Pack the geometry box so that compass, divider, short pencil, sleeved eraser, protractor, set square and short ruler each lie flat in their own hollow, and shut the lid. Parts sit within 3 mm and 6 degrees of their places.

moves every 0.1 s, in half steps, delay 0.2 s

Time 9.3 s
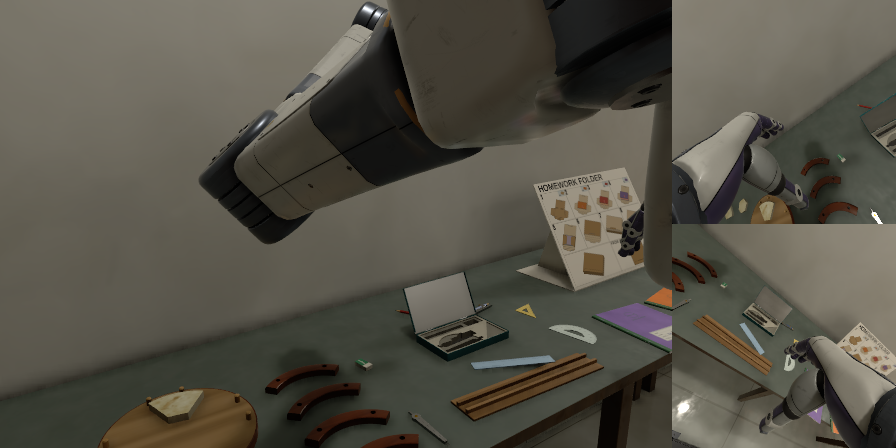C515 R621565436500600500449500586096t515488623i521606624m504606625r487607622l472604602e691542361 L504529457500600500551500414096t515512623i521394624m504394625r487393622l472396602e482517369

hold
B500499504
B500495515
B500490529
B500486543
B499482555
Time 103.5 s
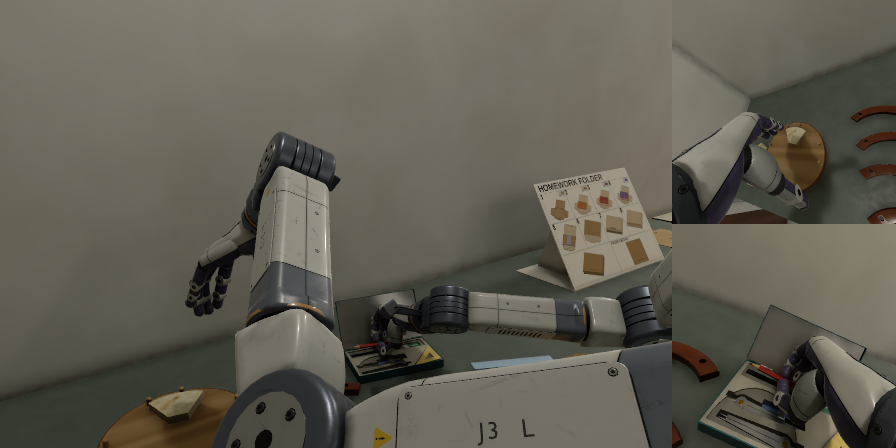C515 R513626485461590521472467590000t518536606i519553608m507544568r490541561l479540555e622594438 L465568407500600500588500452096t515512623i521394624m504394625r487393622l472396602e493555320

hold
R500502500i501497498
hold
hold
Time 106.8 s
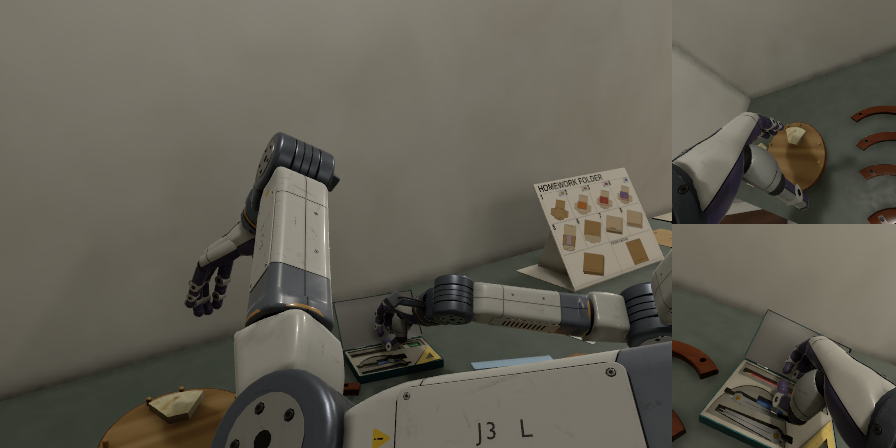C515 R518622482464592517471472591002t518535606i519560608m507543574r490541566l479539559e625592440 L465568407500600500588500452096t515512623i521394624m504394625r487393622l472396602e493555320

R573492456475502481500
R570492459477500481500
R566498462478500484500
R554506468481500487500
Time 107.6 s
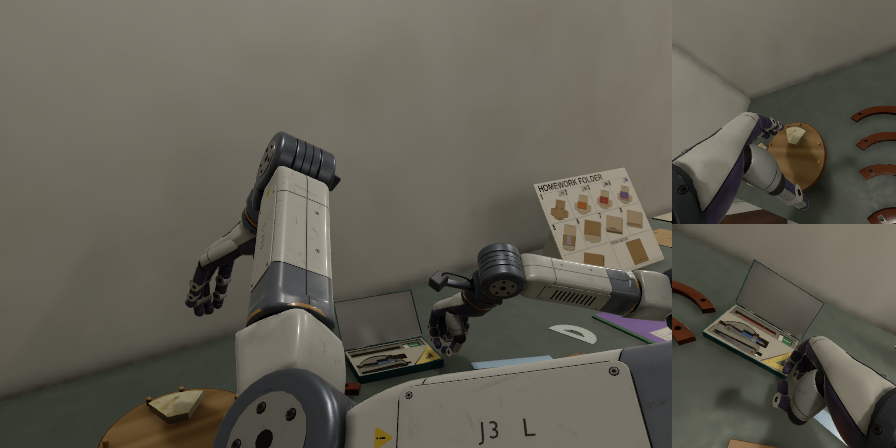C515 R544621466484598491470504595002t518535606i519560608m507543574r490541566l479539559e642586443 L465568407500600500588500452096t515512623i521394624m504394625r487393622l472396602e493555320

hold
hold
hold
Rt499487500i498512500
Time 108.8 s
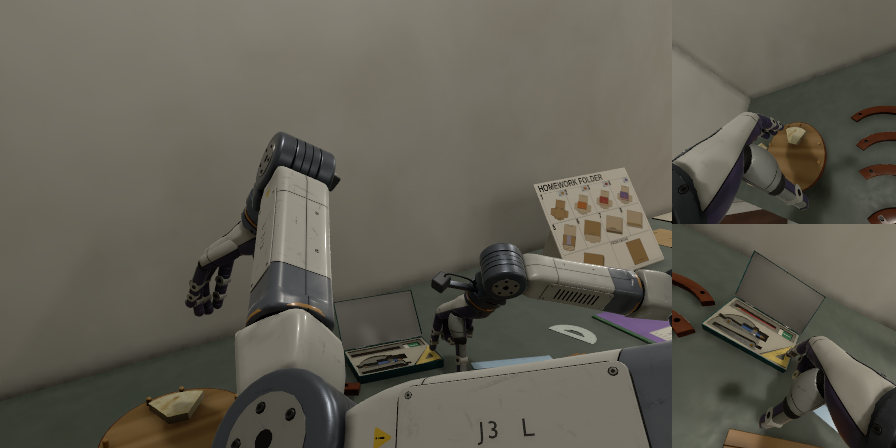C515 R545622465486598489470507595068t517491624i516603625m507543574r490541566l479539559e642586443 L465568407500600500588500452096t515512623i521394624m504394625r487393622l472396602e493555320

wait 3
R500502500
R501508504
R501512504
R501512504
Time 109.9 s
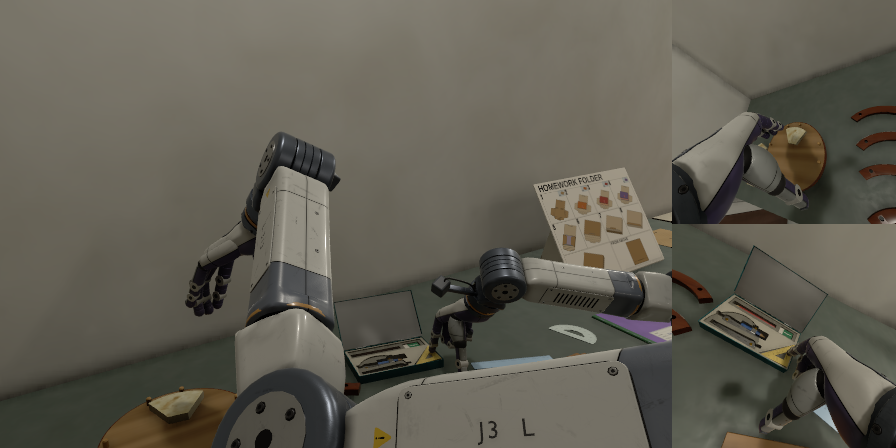C515 R545624466486598489470507595072t515488623i515605624m507543574r490541566l479539559e643586442 L465568407500600500588500452096t515512623i521394624m504394625r487393622l472396602e493555320

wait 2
R498502499
hold
R496502499
R496502499
R496502499
R496500499
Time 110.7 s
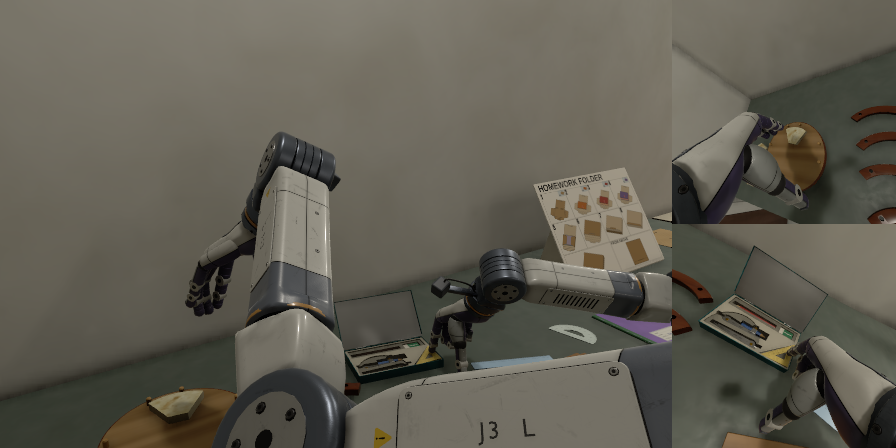C515 R545624466486598489470506595072t515488623i515606624m507543574r490541566l479539559e642587442 L465568407500600500588500452096t515512623i521394624m504394625r487393622l472396602e493555320

hold
R498502499
hold
R500502500
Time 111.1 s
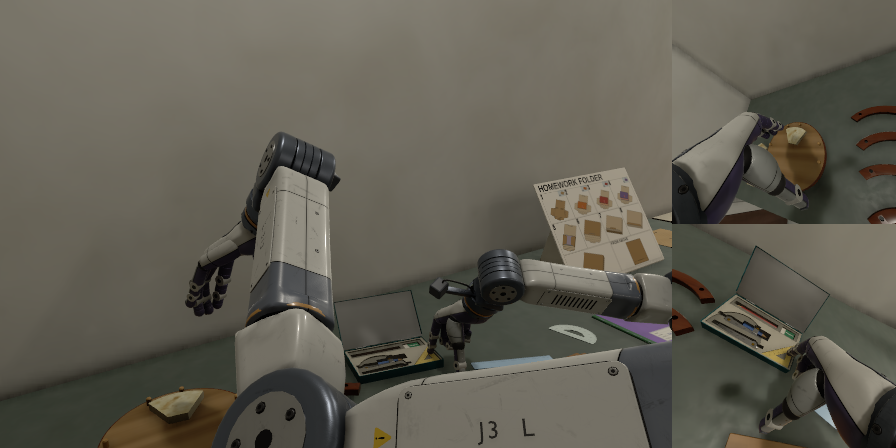C515 R544624466486598489470507595072t515488623i515606624m507543574r490541566l479539559e642587442 L465568407500600500588500452096t515512623i521394624m504394625r487393622l472396602e493555320

hold
hold
R500480500t500511502i500489502
R508466501500502500500
R540474508501508504500t500513501i500487501
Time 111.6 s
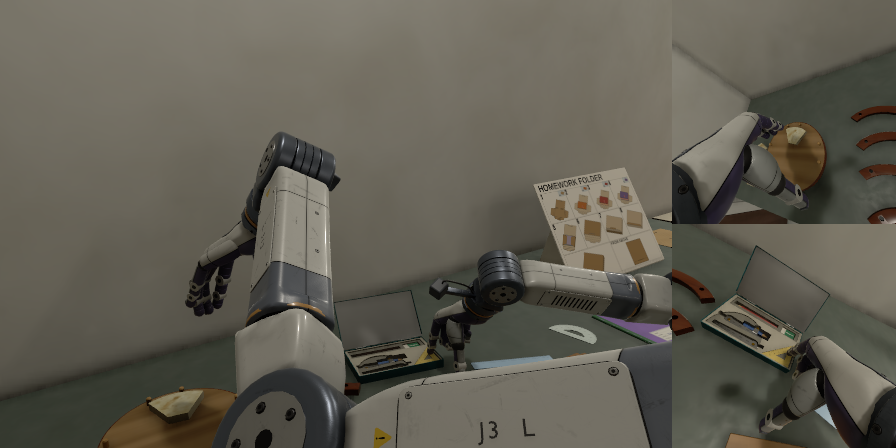C515 R544624466486598489470507595072t515488623i515605624m507543574r490541566l479539559e642587442 L465568407500600500588500452096t515512623i521394624m504394625r487393622l472396602e493555320

R576496514500514506500t500509497i500489493
R596506521501518509500t500509492i500490489
R600506522500518511500t500510486i501489483
R594508522500518511500t500510485i501490488
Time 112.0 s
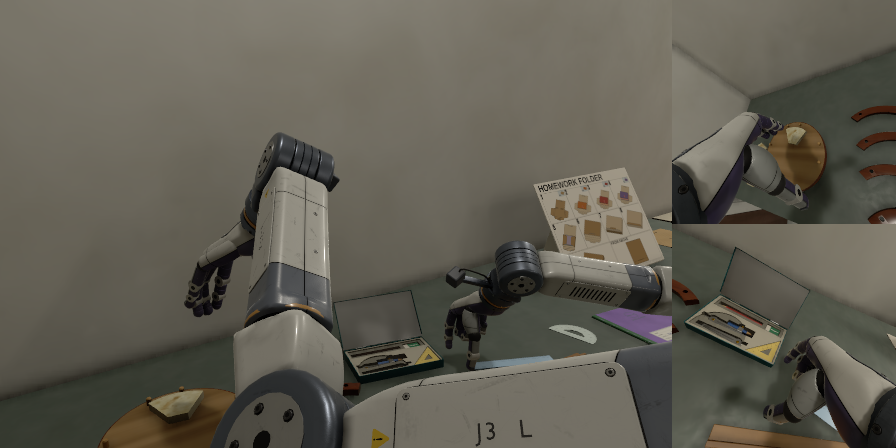C515 R554621468482598490476506597046t516504624i515586622m507543574r490541566l479539559e649584442 L465568407500600500588500452096t515512623i521394624m504394625r487393622l472396602e493555320

R588508522501518509500t501512489i501491493
R572516517502516507500t499503498i500499499
R559522512502512507500t500507497i501494498m500500498r500500498l500500498e548486460
R534518506t500503499i500498500m499500500r499500500l500500501
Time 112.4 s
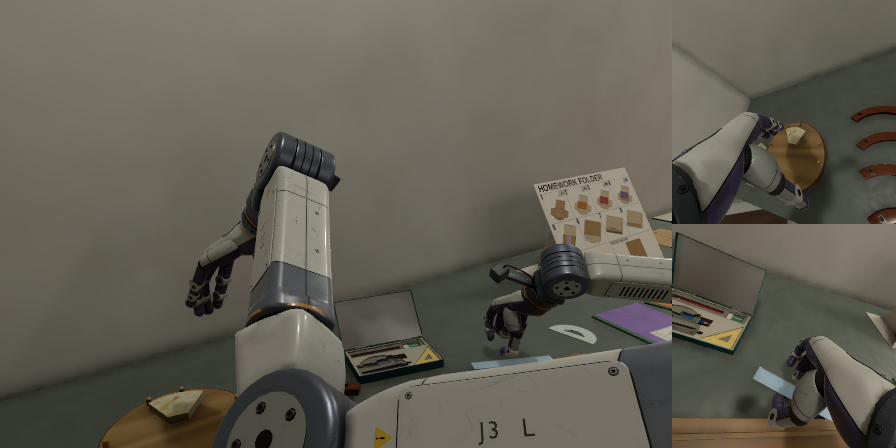C515 R572622472474596493488504599026t516518608i516574608m507543574r490541566l479539559e668578434 L465568407500600500588500452096t515512623i521394624m504394625r487393622l472396602e493555320

R514508503500502500500t501506497i501494498m500500499r500500499l500500499
Rt501501500i500501501m500500501r500500501l500500501
Rt500502499i500496499m500500499r500500499
Rt500499500i499502501m500500501r500500501
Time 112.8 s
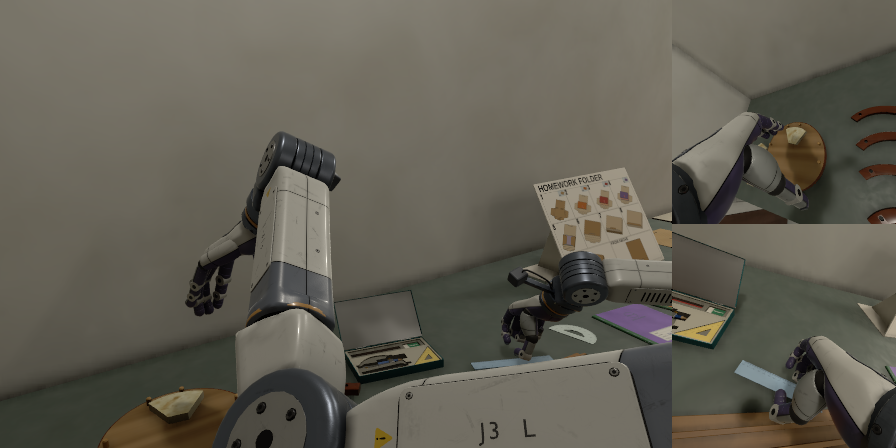C515 R578625473471596495492503600019t516523606i517570607m506543574r490540565l479539559e675576429 L465568407500600500588500452096t515512623i521394624m504394625r487393622l472396602e493555320

R500508500
R500522500501502498500
R500532500i500501500
R499530502
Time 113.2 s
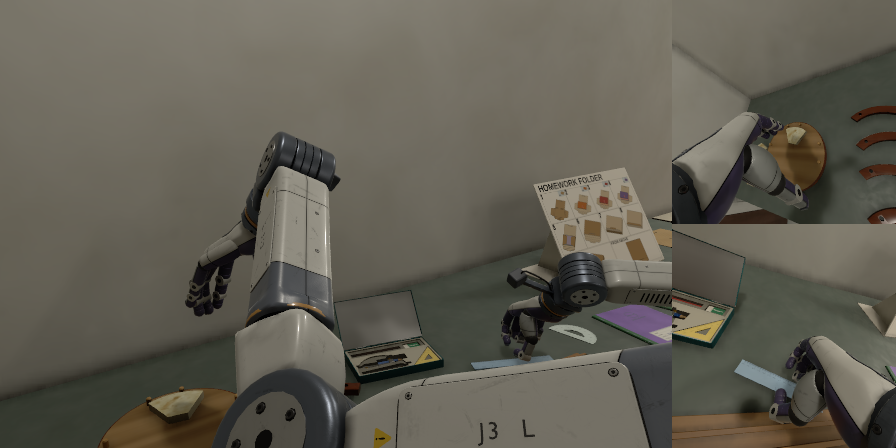C515 R578626473472596495492503600020t517522606i517571607m506543574r490540566l479539559e675576429 L465568407500600500588500452096t515512623i521394624m504394625r487393622l472396602e493555320

R499524502
R500516500
R500510500
R500506500
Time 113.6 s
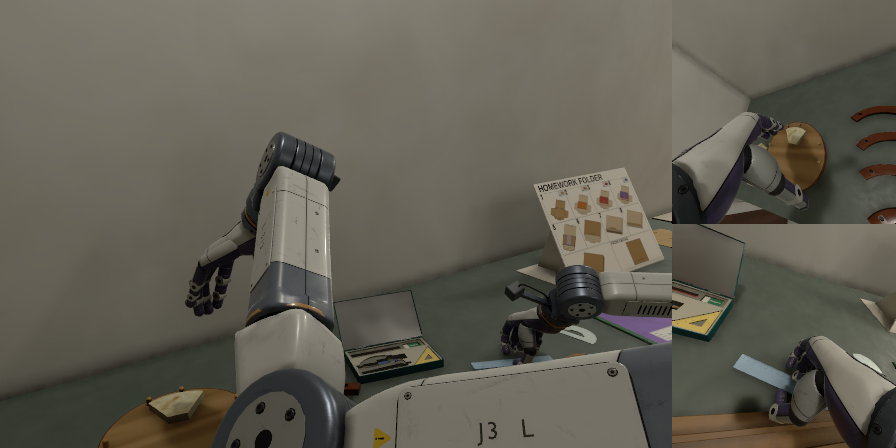C515 R578631474473596495492503600021t517522606i517572607m506543574r490540566l479539559e673579427 L465568407500600500588500452096t515512623i521394624m504394625r487393622l472396602e493555320

hold
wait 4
R502502501
hold
hold
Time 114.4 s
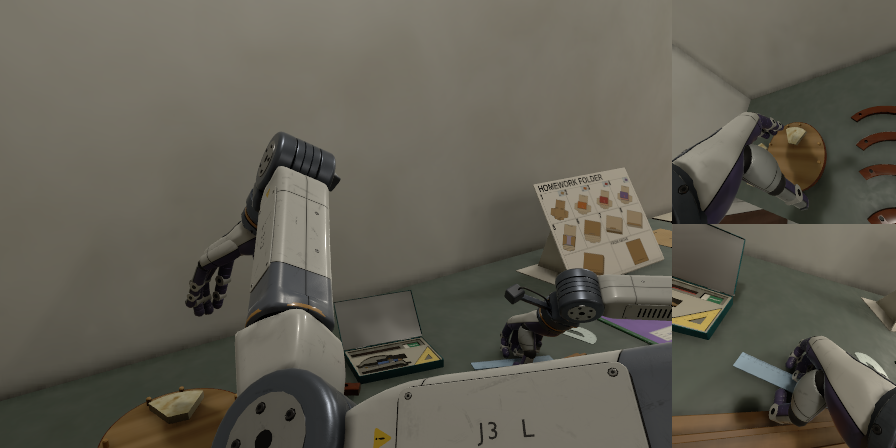C515 R578632473472596495493503600021t517522606i517572607m506543574r490540566l479539559e673579426 L465568407500600500588500452096t515512623i521394624m504394625r487393622l472396602e493555320

hold
Rt501505500i501495500
hold
Ri500495500
Rt500502500i500495500
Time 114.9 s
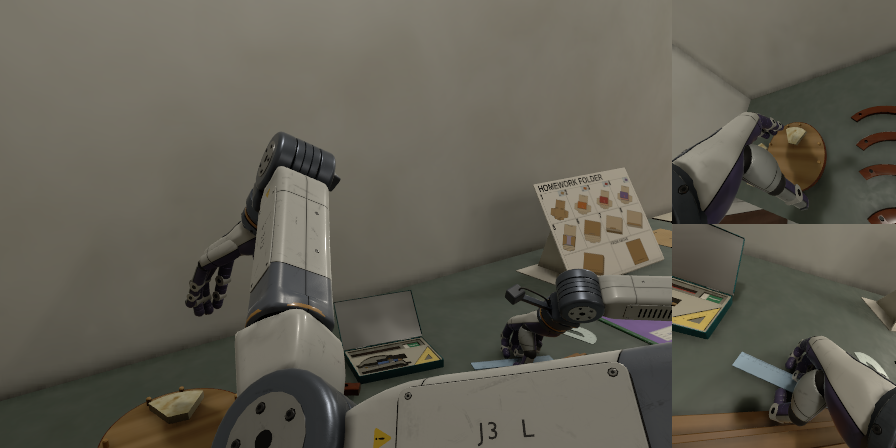C515 R578633474472596495493503600017t517524606i517569607m506543574r490540566l479539559e673579426 L465568407500600500588500452096t515512623i521394624m504394625r487393622l472396602e493555320

Ri500495500
Rt500502500i501495500
Rt500499500i500499500
Rt500501499i500499499m500500498r500500498l500500499
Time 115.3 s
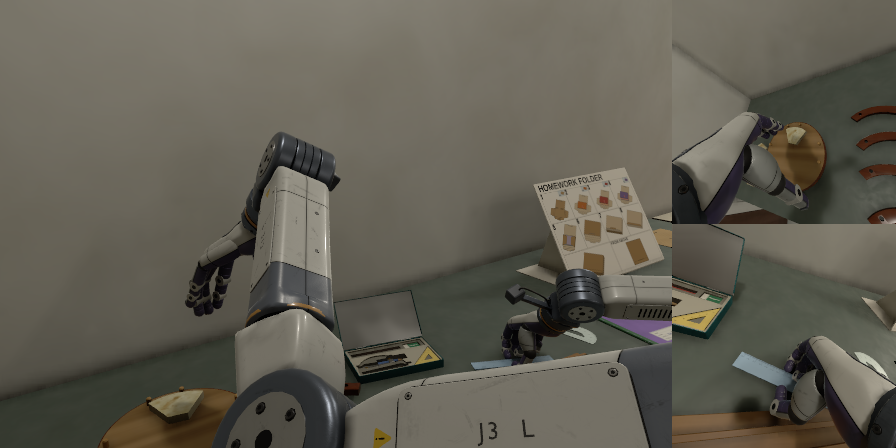C515 R578633474472596495493503600012t517527606i518564608m506543574r490540566l479539559e673579426 L465568407500600500588500452096t515512623i521394624m504394625r487393622l472396602e493555320

Rm500500497r500500497l500500497
Rt500503499i500497499m500500497
Rm500500497r500500497
Rm500500497l501501498
Rr500501498
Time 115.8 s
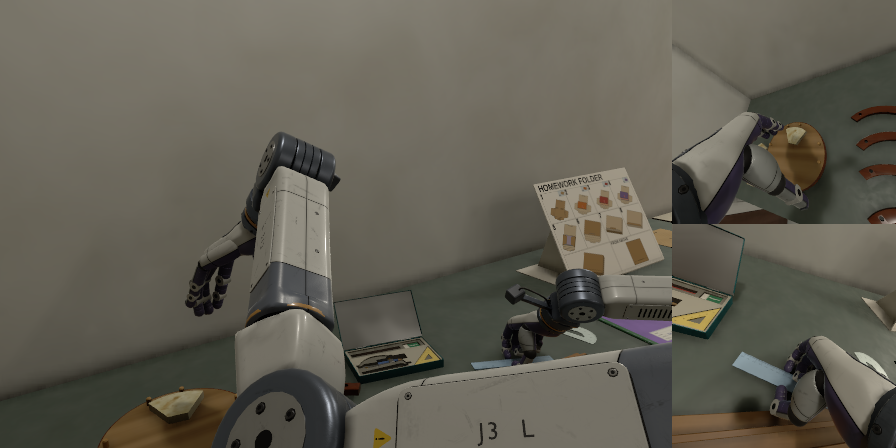C515 R578633474472596495493503600012t517527606i518564607m506543572r490540564l478539557e673579426 L465568407500600500588500452096t515512623i521394624m504394625r487393622l472396602e493555320

R500500500t500501499
R500494500
R493486502
R473468503504498501500
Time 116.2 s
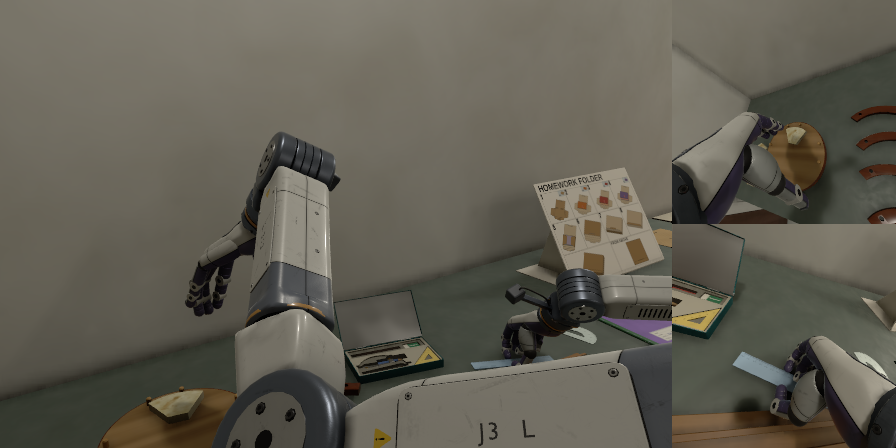C515 R578632473472596495492503600011t518528606i518564608m506543569r490541561l479540555e673579426 L465568407500600500588500452096t515512623i521394624m504394625r487393622l472396602e493555320

R449456507508496501500e468506531
R426458512514492503500e448516539
R411468518518490504500e432526538
R405480518518490504500e424534529
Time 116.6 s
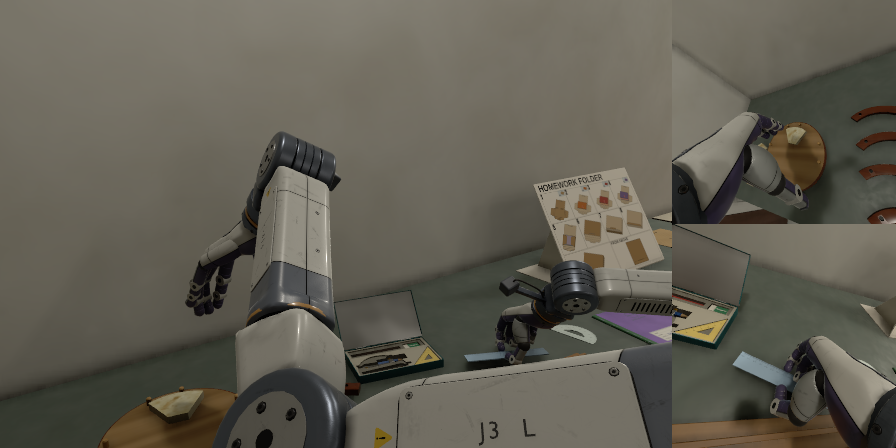C515 R574627474472596497491500600011t518528606i517564608m506543569r490541561l479540555e670580429 L465568407500600500588500452096t515512623i521394624m504394625r487393622l472396602e493555320

R403484517518490504500
R399486516520488505500
R401488516520488505500
R400492520519488507500
